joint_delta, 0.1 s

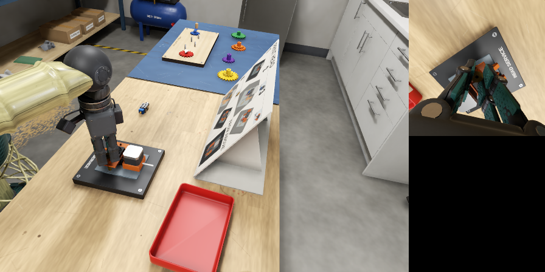R joints 111 21 88 102 110 91 -152, 644 92 85, -1 0 -100, -80 60 1, 17. Torso joints 423. Camera 1025 -255 573, -26 71 -65, 91 41 8

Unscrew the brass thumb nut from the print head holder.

R500500500500500500500514
